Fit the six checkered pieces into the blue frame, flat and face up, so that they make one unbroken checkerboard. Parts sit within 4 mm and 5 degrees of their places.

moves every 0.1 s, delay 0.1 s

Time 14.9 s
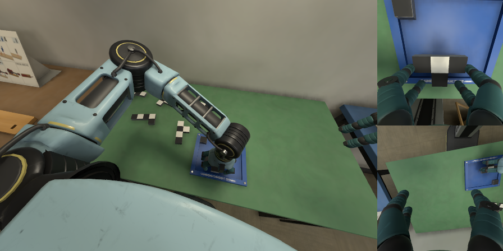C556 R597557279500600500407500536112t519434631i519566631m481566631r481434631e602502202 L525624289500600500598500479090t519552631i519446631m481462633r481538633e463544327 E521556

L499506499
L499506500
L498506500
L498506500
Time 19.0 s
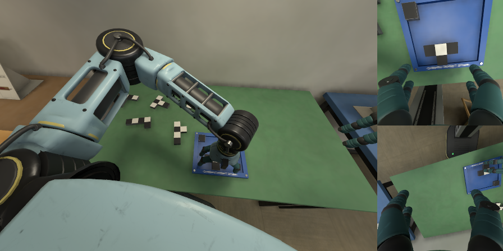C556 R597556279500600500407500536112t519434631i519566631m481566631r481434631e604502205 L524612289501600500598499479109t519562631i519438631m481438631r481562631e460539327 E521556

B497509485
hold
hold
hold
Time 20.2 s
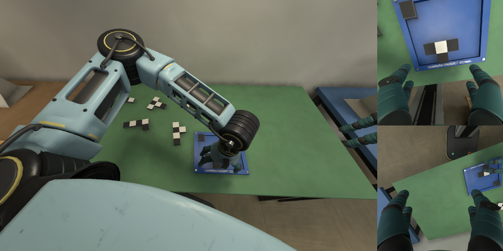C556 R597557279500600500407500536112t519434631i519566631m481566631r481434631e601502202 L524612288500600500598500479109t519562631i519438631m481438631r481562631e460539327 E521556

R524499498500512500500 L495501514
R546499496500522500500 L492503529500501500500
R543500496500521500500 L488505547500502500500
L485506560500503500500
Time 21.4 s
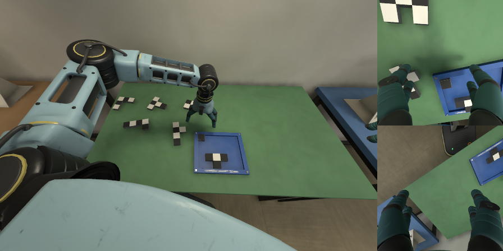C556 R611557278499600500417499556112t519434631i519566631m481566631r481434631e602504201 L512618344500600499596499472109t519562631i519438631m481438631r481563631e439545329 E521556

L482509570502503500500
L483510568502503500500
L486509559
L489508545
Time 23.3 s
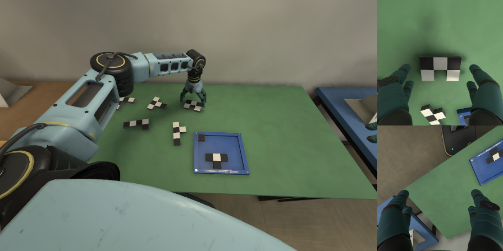C556 R611556278499600500417500556112t519434631i519566631m481566631r481434631e602503201 L504624378500600501595500468109t519562631i519438631m481438631r481563631e447552329 E521556

L499519498
L499511499
L499504499500500499500
L499500499
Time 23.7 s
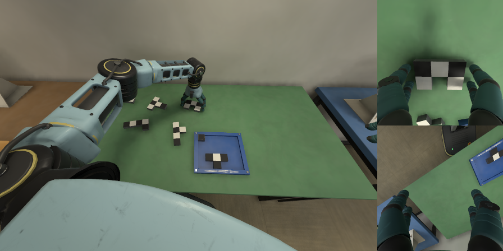C556 R611556278499600500417500556112t519434631i519566631m481566631r481434631e602503201 L504632377500600500595500469109t519562631i519438631m481438631r481563631e448556329 E521556

hold
hold
hold
Lt500495500i500506500m500506500r500494500
Lt500489500i500512500m500512500r500487500
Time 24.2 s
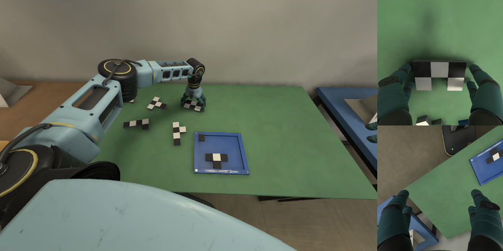C556 R611556278499600500417500556112t519434631i519566631m481566631r481434631e602503201 L505632377500600500595500469108t519562631i519438631m481438631r481563631e448556329 E521556

Lt500489500
Lt500490500i500511500m500511500r500488500
Lt500501500i500502501m500502501r500498501
Lt500497501i500508502m500508502r500493502
Lt500493501i500514502m500514502r500487502
Lm500514502r500485502
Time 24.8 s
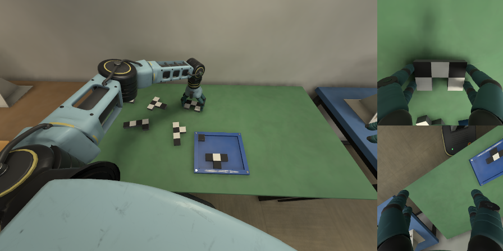C556 R611556278499600500417500556112t519434631i519566631m481566631r481434631e602503201 L504632377500600500595500469093t519554631i519445631m481445631r481554631e448556329 E521556

Lt500492501
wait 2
L499490499
L499480497500499500500e497486501
L501472487500492500500e491480502
L503470473500482500500e484479502
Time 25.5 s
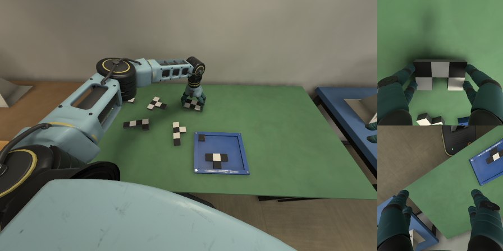C556 R611556278499600500417500556112t519434631i519566631m481566631r481434631e602503201 L504629377500600500595500469091t519553631i519447632m481447632r481553631e448554329 E521556

L505476457500471500500
L507484446500464500500
L508491440499460500500
L509494439499458500500
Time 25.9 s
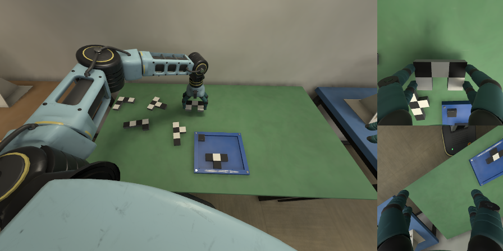C556 R611556278499600500417500556112t519434631i519566631m481566631r481434631e602503201 L506621367500600501600500492091t519553631i519447632m481447632r481553631e440547329 E521556

R499499499 L509497438499457500500
L508498438499457500500
L508500438499458499500
L508500438499458499500e507494500
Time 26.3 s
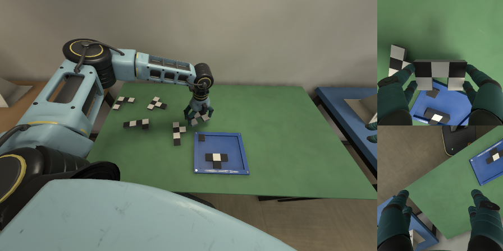C556 R611556278499600500417500556112t519434631i519566631m481566631r481434631e602503201 L510619344500600501588499548091t519553631i519447632m481447632r481553631e437544329 E521556

L509502438499458500500e511496501
L509503438498458500500e516498501
L509505438498458500500e520500501
L508507440499459500500e525501500
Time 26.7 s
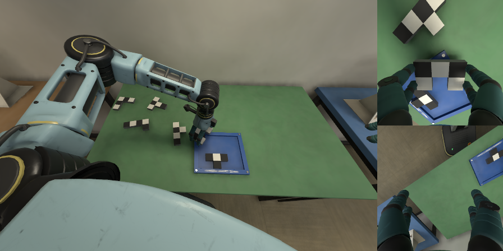C556 R611557278499600500417500556112t519434631i519566631m481566631r481434631e603503201 L513620322500600501553499585091t519553631i519447632m481447632r481553631e440543329 E521556

L507509447499464500500
L505510458499472500500
L503508475499483499500
L500504488
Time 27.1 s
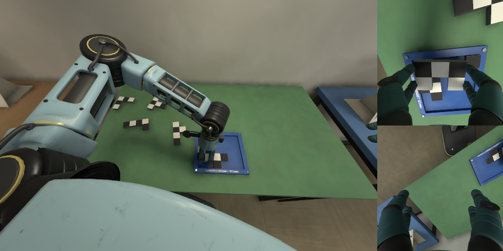C556 R611556278499600500417500556112t519434631i519566631m481566631r481434631e602503202 L515623304499600501511499599091t519553631i519447632m481447632r481553631e448543329 E521556

hold
hold
hold
hold
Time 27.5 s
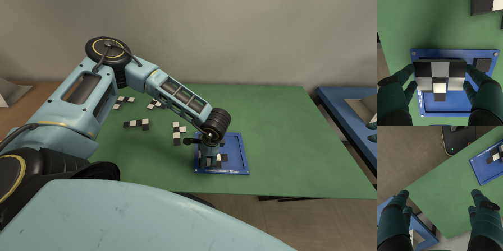C556 R611556278499600500417500556112t519434631i519566631m481566631r481434631e602503201 L516624301500600500504500600091t519553631i519447632m481447632r481553631e449544329 E521556

hold
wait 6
L498501500
L499503500
L499505499
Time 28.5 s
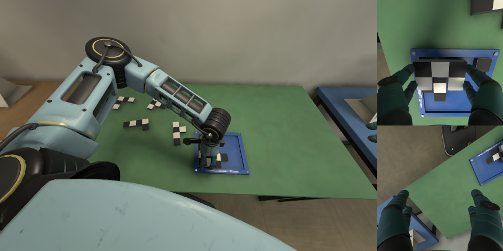C556 R611556278499600500417500556112t519434631i519566631m481566631r481434631e602503201 L516624301500600500504500600091t519553631i519447632m481447632r481553631e449544329 E521556

L499506499
L499506499
L499506499
L499506499
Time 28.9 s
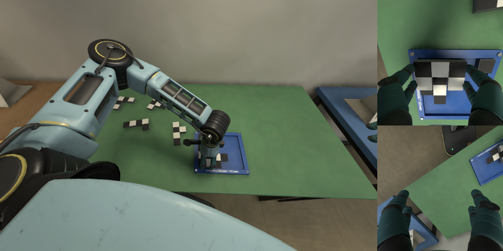C556 R611556278499600500417500556112t519434631i519566631m481566631r481434631e602503201 L516626301500600500504500600091t519553631i519447632m481447632r481553631e450545329 E521556

L498506500
L498506500
L499506500
L499505499
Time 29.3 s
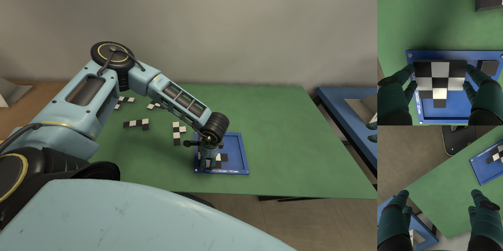C556 R611556278499600500417500556112t519434631i519566631m481566631r481434631e602503201 L516628301500600500504500600091t519553631i519447632m481447632r481553631e450546329 E521556

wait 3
Lt500494501i500510501m500510501r500490501
Lt500498501i500503501m500503501r500497501
Lt500501500i500499500m500499500r500501500
Lt500503500i500497500m500497500r500503500
Lt500505500i500495500m500495500r500505500
